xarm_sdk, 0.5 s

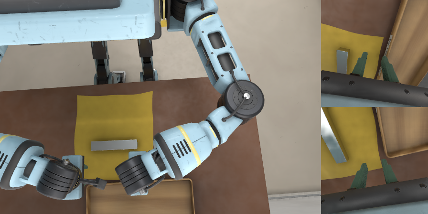R 551 -84 57, 0 0 -100, 100 -1 0, 34. L 550 93 59, 0 0 -100, 100 -1 0, 34. Base. Camera 527 155 893, -20 1 -98, 5 100 0
right.set_servo_cartesian([551.5, -84.2, 56.5, -179.9, 0.1, 89.5])
right.set_gripper_position(264)
left.set_servo_cartesian([549.7, 92.7, 58.6, -179.8, -0.1, 89.7])
left.set_gripper_position(263)
base.move(0.0, 0.0, 0.0)

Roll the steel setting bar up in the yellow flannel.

right.set_servo_cartesian([543.5, -84.6, 31.4, -180.0, -0.5, 90.0])
left.set_servo_cartesian([546.0, 90.2, 31.4, -179.8, 0.0, 89.7])
